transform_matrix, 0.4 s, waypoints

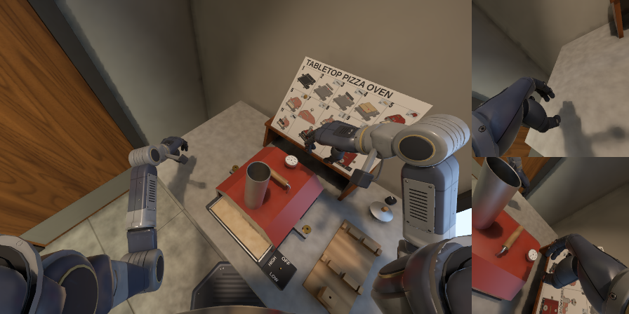R 417 -235 359, 23 -10 -97, 72 68 10, 34, tips 15 21 125, 24 70 125, 6 71 126, -10 40 66, -21 39 60. L 578 232 143, 21 -4 -98, -96 17 -21, 39, tips 15 -20 124, 24 -74 125, 6 -74 125, -10 -41 66, -21 -39 59. Base. Head 0 53. Camera 107 -1 761, 59 0 -80, 0 -100 0
right matrix: -0.651 0.722 0.235 0.417 0.721 0.685 -0.104 -0.235 -0.236 0.101 -0.966 0.359; gripper: 0.034; thumb: 0.015 0.021 0.125; index: 0.024 0.070 0.125; middle: 0.006 0.071 0.126; ring: -0.010 0.040 0.066; little: -0.021 0.039 0.060
left matrix: -0.174 -0.963 0.205 0.578 -0.985 0.170 -0.037 0.232 0.001 -0.209 -0.978 0.143; gripper: 0.039; thumb: 0.015 -0.020 0.124; index: 0.024 -0.074 0.125; middle: 0.006 -0.074 0.125; ring: -0.010 -0.041 0.066; little: -0.021 -0.039 0.059
base: 0.000 0.000 0.000
head: 0.001 0.932

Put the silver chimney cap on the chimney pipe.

right matrix: -0.277 0.938 0.207 0.399 0.942 0.308 -0.137 -0.343 -0.192 0.157 -0.969 0.295; gripper: 0.032; thumb: 0.015 0.023 0.125; middle: 0.006 0.071 0.125; ring: -0.011 0.040 0.066; little: -0.021 0.040 0.060
left matrix: -0.174 -0.963 0.205 0.578 -0.985 0.170 -0.037 0.232 0.001 -0.208 -0.978 0.143; thumb: 0.016 -0.020 0.124; middle: 0.006 -0.073 0.125
head: 0.003 0.931
